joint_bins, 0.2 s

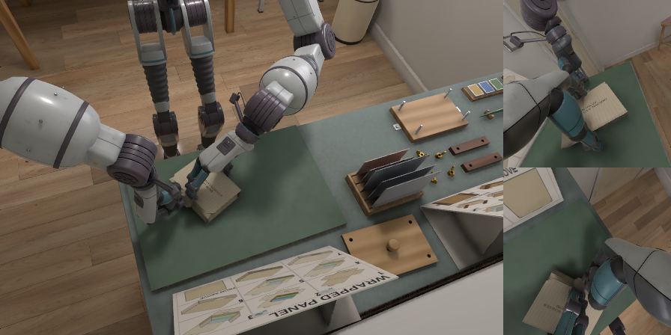R joints 107 44 -119 106 85 -57 126, 609 -125 49, -26 62 -74, 34 -66 -67, 0, tips 30 54 100, 26 59 153, 9 55 93. L joints 35 28 -37 115 51 -62 -19, 567 -30 49, 10 -20 -97, -42 88 -23, 110, tips 21 7 153, 29 -122 155, 5 -123 154. Torso joints 525. Base. Camera 1029 -133 940, -46 22 -86, 30 95 8

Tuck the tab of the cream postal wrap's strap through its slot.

128 128 128 128 128 128 128 0 128 128 128 128 128 128 128 128 128 129 128 128 128 128 127 129 230 128 128 128 129 128 128 128 128 128 128 128 128 128
